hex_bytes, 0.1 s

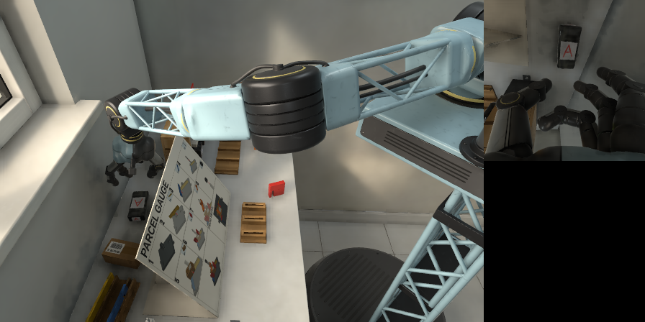R -324 708 737, -15 97 19, -98 -13 -13, 40, tips 0 -36 176, 30 67 179, 0 28 178, -30 -25 119. Base. Camera 840, 0 67 74, 100 0 0

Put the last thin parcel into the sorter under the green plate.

80080080080080080099480080080080080080080082D800800800800800800800
